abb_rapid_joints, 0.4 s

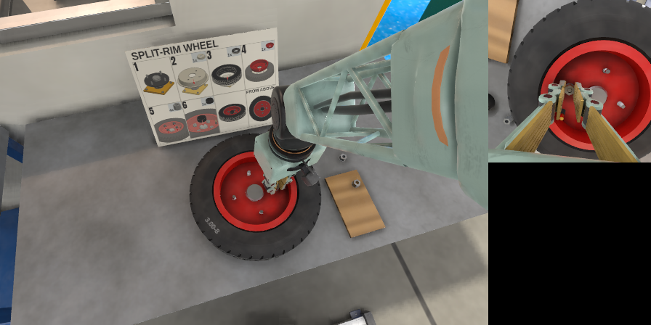R joints 23 27 119 0 34 163, 614 -253 895, 0 0 -100, 10 99 0, 18. Torso joints 6. Base. Camera 450 -39 1575, 35 -23 -91, -52 -85 1
MoveAbsJ [23.4,26.6,118.8,-0.4,34.4,162.9], vmax, fine, tool0;
g_MoveTo 18.3;
Set_torso [6.3];
Set_base [0.0,0.0,0.0];

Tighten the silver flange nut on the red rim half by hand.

MoveAbsJ [23.4,26.6,118.8,-0.2,34.4,167.3], vmax, fine, tool0;
g_MoveTo 29.0;
Set_base [0.0,-0.1,0.0];
